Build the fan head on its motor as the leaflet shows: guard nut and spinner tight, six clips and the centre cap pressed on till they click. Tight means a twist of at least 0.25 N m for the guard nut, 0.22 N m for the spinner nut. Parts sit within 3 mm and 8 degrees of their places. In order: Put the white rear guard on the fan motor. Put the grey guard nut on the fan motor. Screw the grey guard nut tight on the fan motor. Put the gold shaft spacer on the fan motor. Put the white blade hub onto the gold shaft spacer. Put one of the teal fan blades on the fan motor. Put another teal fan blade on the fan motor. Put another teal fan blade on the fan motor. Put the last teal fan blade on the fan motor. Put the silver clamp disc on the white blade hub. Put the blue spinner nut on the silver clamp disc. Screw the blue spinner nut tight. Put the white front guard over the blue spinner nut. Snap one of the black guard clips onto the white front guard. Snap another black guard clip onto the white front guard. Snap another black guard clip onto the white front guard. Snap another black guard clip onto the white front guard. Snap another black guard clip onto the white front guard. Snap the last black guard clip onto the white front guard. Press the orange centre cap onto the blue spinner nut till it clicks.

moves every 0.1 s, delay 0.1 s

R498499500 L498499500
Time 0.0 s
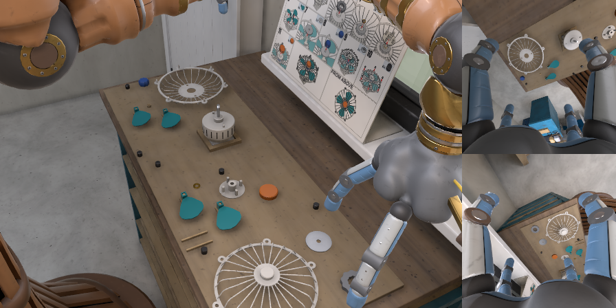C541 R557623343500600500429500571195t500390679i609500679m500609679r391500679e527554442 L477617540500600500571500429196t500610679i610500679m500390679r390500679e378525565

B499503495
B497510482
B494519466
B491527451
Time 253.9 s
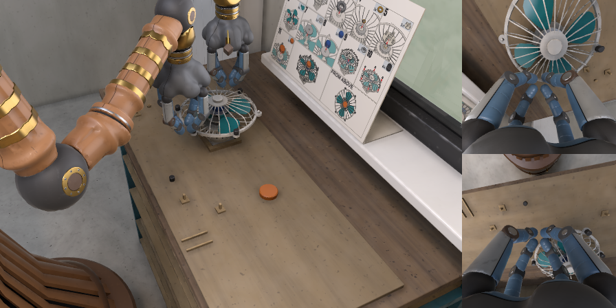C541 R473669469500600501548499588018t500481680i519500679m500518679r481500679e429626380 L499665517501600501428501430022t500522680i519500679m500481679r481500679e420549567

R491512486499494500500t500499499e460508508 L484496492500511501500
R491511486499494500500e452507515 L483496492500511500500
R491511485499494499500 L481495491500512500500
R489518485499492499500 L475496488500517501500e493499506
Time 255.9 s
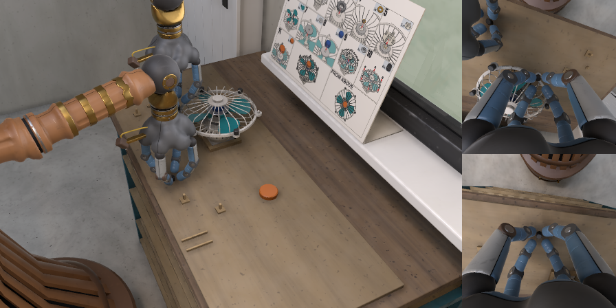C541 R464697456500600500522500597023t500478679i522500679m500521679r478500679e380628394 L466670502500600500400500508024t500522679i521500679m500479679r478500679e414545574

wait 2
R499501499t500503500i497500500m500497500r504500499
R498502499t500505500i495500500m500495500r506500499
Rt500505500
Rt500505500i495500500m500495500r506500500
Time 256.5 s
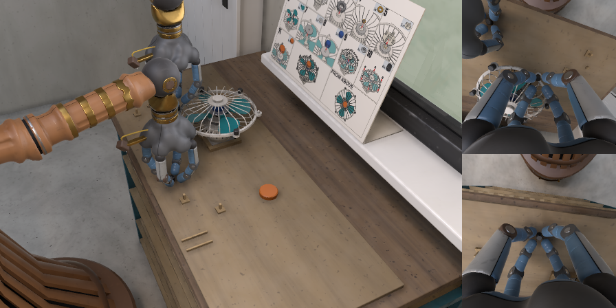C541 R464698457500600500522500597019t500481679i520500679m500520679r480500679e380628394 L465670502500600500400500508024t500522679i521500679m500479679r478500679e414545574

Rt500505500i494500500m501494500r505500500
Rt500505500i495500500m501494500r505500500
Rt500505500i494500500m501493499r506500500
R499503497t500502499i496500498m501495497r504499498
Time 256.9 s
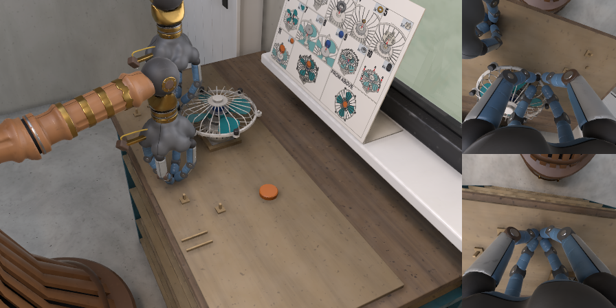C541 R464698457500600500522500597011t500486679i516500680m499517680r485501680e380628394 L465670502500600500400500508024t500522679i521500679m500479679r478500679e414545574

Rt500503497i494500496m501493495r506499496
R499503497
R500498498m501494497
R500493498i495498497r505500497
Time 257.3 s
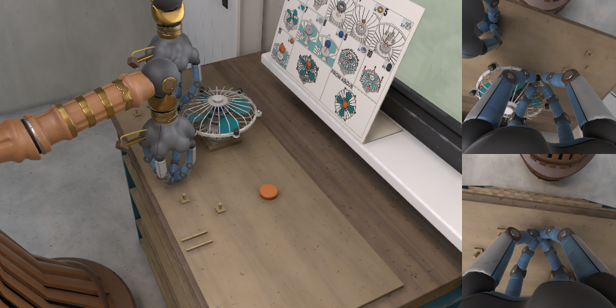C541 R464698457500600500522500597010t500486679i515501679m499516679r486500679e380628394 L465670502500600500400500508024t500522679i521500679m500479679r478500679e414545574

R499490498
R499490499
R499493499
hold
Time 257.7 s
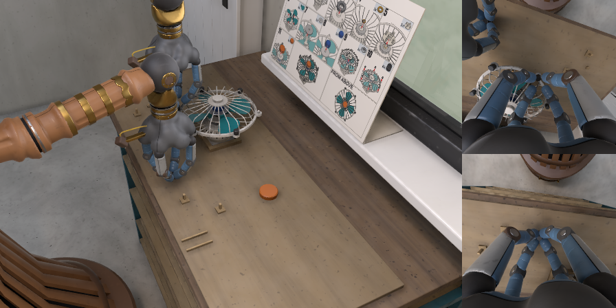C541 R464695456500600500522500597010t500486679i515499679m500515679r486500679e380628394 L466670502500600500400500508024t500522679i521500679m500479679r478500679e414545574

Ri494501498m499495498
hold
R500498499
R500488500500499500500
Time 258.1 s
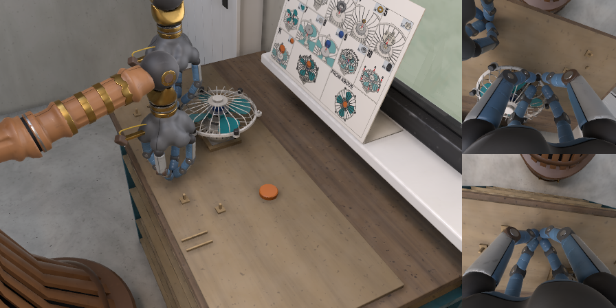C541 R464694456500600500522500597010t500486679i515500680m499516680r486500679e380628394 L465670502500600500400500508024t500522679i521500679m500479679r478500679e414545574

R501476500
R505466503500499500500
R509461506500498500500
R513466508
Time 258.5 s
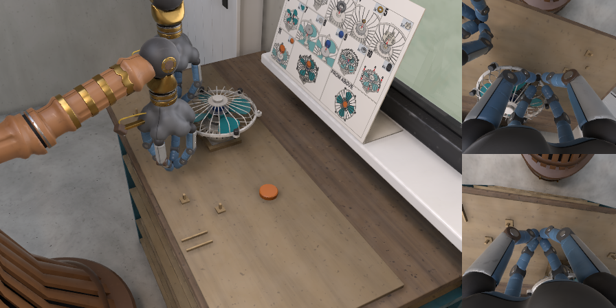C541 R465685457500600500521500598010t500486679i515500680m499516680r486500679e384629393 L465670502500600500400500508024t500522679i521500679m500479679r478500679e414545574

R514475509
R514480508501499501500
R515481509501498501500
R518482511
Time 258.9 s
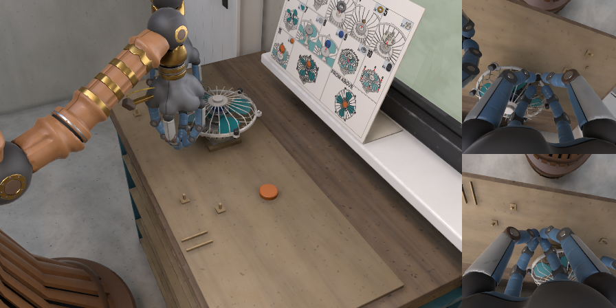C541 R471673462501600499519501598010t500486679i515500680m499516680r486500679e405630385 L466670502500600500400500508024t500522679i521500679m500479679r478500679e414545574

R520482513501499501500i494499496m500495497
R524483517501498501500
R529484522501497501500
R534486526
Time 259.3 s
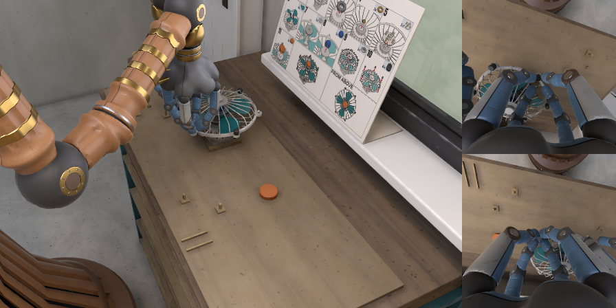C541 R480665468501600499517501599010t500486679i515500679m499515679r486500679e431626381 L466670502500600500400500508024t500522679i521500679m500479679r478500679e414545574

R537490527501498500500
R537494526502497500500
R537497525502498500500
R538501525502498500500e536473521
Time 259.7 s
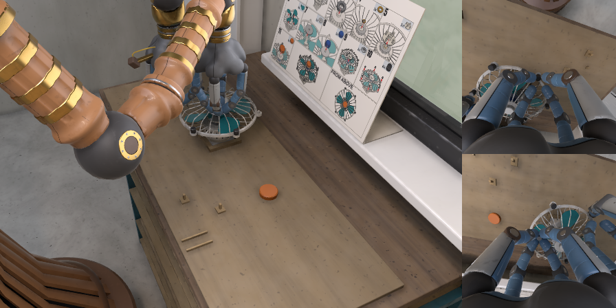C541 R494661478500600498514502599010t500486679i515500679m499515679r486500679e453616388 L466670502500600500400500508024t500522679i521500679m500479679r478500679e414545574

R538506527501498500500e533472523
R537511526501498499500e527474526
R534516525502498499500
R527518519
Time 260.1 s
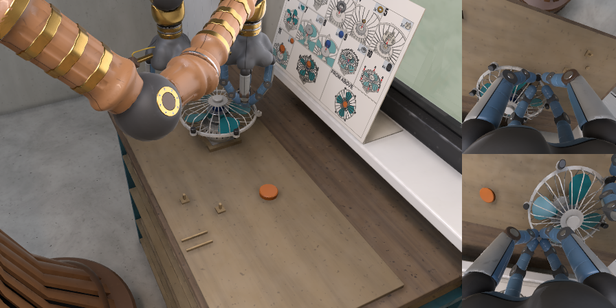C541 R513664491499600498510502599010t500486679i515500679m499515679r486500679e467604399 L466670502500600500400500508024t500522679i521500679m500479679r478500679e414545574

R515519510502499499500
R505515503
R501507500
hold
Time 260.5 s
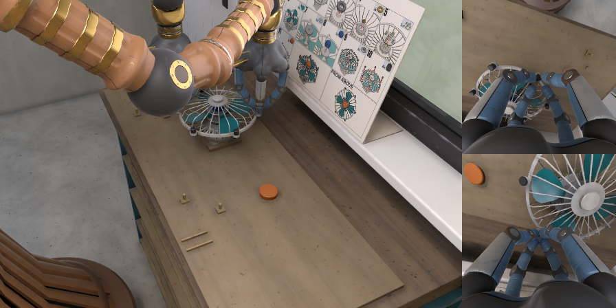C541 R521672497499600499508501600010t500486679i515500679m499515679r486500679e470599405 L466670502500600500400500508024t500522679i521500679m500479679r478500679e414545574

Ri495500498
hold
R499499499
R498499499
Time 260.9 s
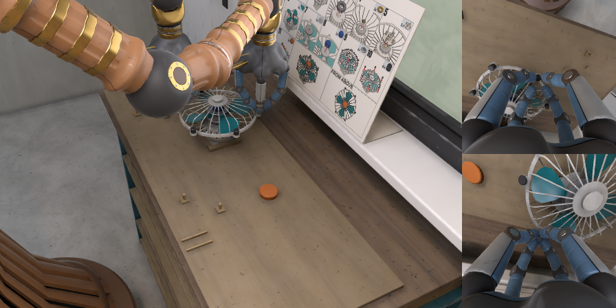C541 R521673497500600500508500600010t500486679i515500679m499515679r486500679e470600405 L465670502500600500400500508024t500522679i521500679m500479679r478500679e414545574

R498500499
R498503498
R499504498
R499504499m501495498
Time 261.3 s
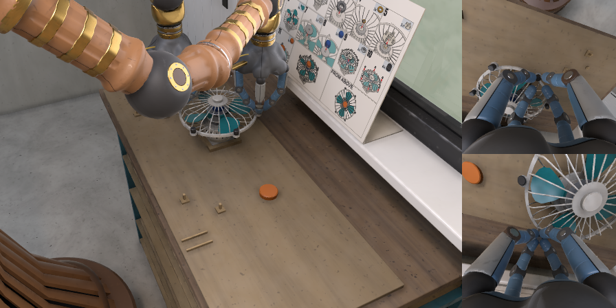C541 R520673497500600500508500600009t500487678i514500679m499515679r486500679e469600405 L465670502500600500400500508024t500522679i521500679m500479679r478500679e414545574

R499503499
R499502499
hold
Rm500498499
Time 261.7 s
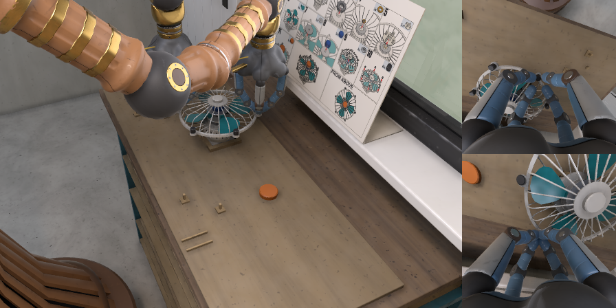C541 R520675497500600500508500600003t500489677i511500678m500512678r489500677e469600405 L465670502500600500400500508024t500522679i521500679m500479679r478500679e414545574

Ri498501499
Ri499500499m500499499r501500500
R500499498t500499500i501500500m500501500r499500500
hold
Rt500498500i502500500m500502500r498500500
R499497499t500497500i502500500m500502500r497500500
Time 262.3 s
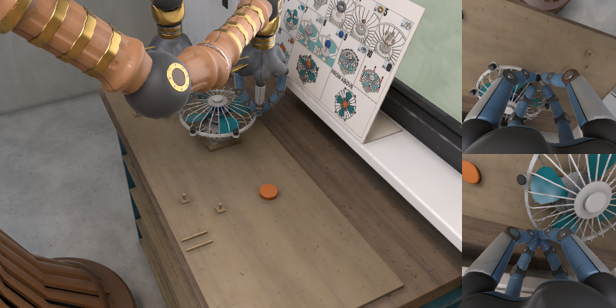C541 R520675497500600500508500600005t500488677i512499678m500513678r489500677e469600405 L465670502500600500400500508024t500522679i521500679m500479679r478500679e414545574

R499492499t500497500i503500500m500503500r496500500
R499491499t500496500i505500500m500505500r496500500
R499494499t500496501i505500501m500505501r495500501
Rr496500502
